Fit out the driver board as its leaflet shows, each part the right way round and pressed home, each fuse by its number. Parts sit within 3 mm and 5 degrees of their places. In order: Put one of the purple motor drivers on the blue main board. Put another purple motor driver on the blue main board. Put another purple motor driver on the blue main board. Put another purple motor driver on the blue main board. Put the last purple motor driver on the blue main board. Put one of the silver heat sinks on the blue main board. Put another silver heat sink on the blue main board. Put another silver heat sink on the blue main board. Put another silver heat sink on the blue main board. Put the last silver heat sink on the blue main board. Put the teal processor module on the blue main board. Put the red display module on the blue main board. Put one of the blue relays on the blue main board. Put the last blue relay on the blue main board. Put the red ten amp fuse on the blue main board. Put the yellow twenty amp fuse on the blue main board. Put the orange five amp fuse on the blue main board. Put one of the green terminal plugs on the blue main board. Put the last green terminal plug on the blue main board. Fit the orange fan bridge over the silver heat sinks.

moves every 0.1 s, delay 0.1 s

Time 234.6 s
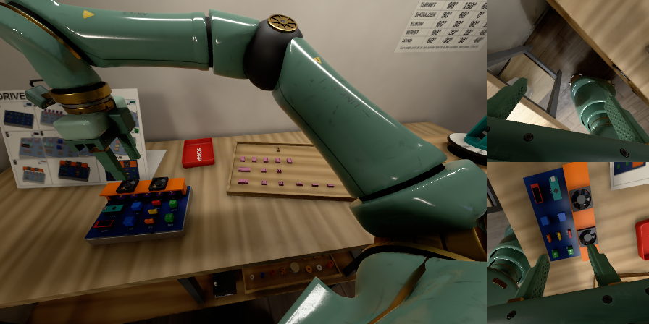C540 R439557314500600501486499599062e511506325 L377545243498600500578501562110e381514174 E462540

R516500477
R509500488
hold
hold
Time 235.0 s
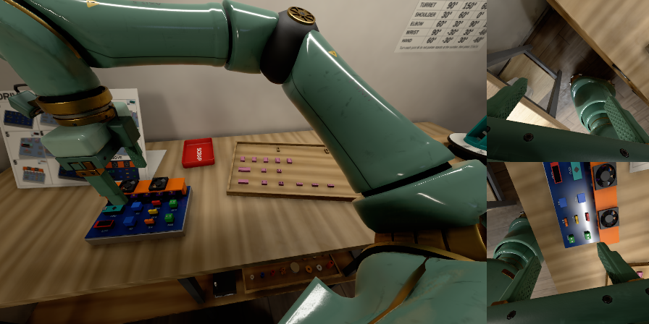C540 R446556304500600501487499599080e516505327 L377545243498600500578501562110e381514174 E462540

hold
hold
hold
R501500499
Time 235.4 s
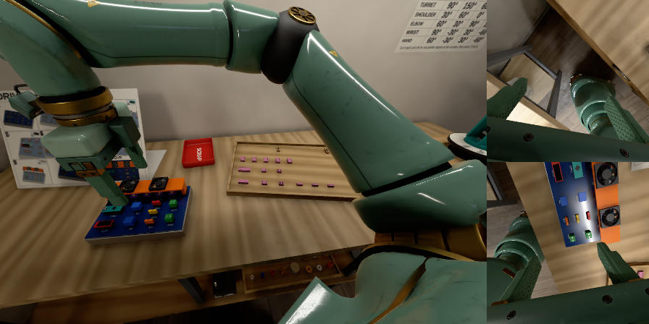C540 R446556304500600500487500599080e516505327 L377545243498600500578501562110e381514174 E462540

hold
hold
hold
hold
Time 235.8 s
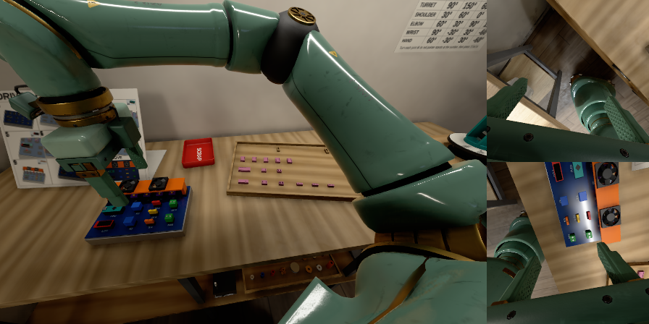C540 R446556304500600500487500599080e516505327 L377545243498600500578501562110e381514174 E462540

done
